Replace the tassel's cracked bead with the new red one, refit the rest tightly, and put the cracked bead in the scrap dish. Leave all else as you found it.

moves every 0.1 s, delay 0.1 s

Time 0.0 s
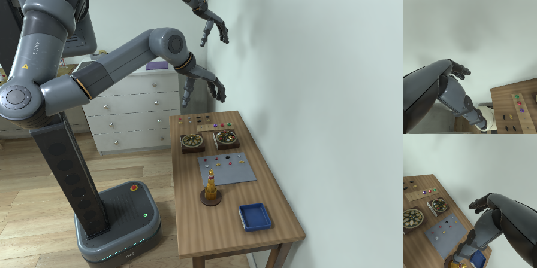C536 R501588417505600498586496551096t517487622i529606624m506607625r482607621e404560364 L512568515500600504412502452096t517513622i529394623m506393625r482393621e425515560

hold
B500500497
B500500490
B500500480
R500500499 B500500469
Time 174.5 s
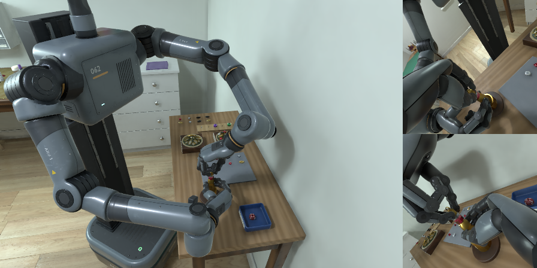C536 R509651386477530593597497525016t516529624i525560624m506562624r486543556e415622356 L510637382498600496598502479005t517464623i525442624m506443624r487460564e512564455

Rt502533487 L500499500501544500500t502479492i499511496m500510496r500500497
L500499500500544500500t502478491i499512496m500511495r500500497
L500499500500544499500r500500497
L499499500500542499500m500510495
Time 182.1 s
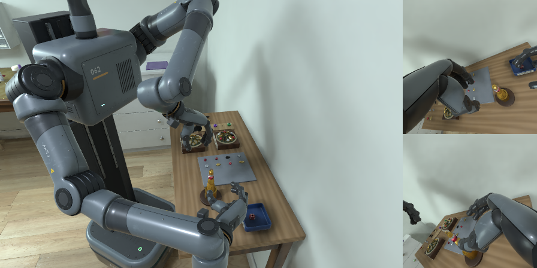C536 R515634364477530593597497525056t517510623i527583625m506583624r487540567e424611346 L493613393500600504413502451040t517481623i526425625m506425625r487460567e500521452

hold
hold
hold
hold
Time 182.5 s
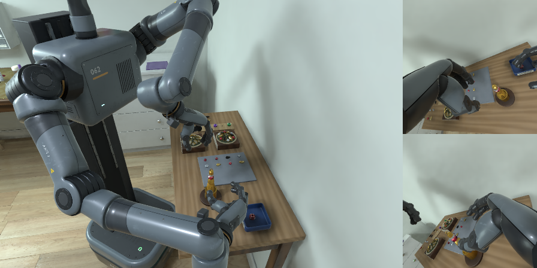C536 R515634364477530593597497525056t517510623i527583625m506583624r487540567e424611346 L493613393500600504413502451040t517481623i526425625m506425625r487460567e500521452

hold
hold
hold
hold
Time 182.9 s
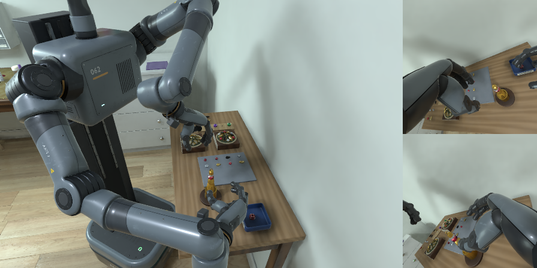C536 R515634364477530593597497525056t517510623i527583625m506583624r487540567e424611346 L493613393500600504413502451040t517481623i526425625m506425625r487460567e500521452

done
